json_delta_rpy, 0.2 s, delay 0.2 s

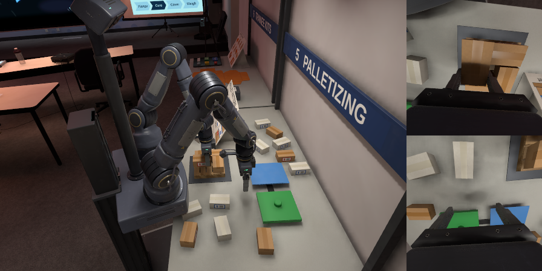R 403 -192 132, 0 0 -100, 33 95 0, 101. L 316 30 105, 1 1 -100, 33 94 1, 54. Base. Camera 21 -894 919, 24 79 -57, 94 -34 -7

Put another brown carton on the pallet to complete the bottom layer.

{"left": {"position": {"x": 0.2, "y": 0.5, "z": -11.8}, "rotation": {"roll": -0.3, "pitch": 0.6, "yaw": 0.0}, "grip": 0.40}}
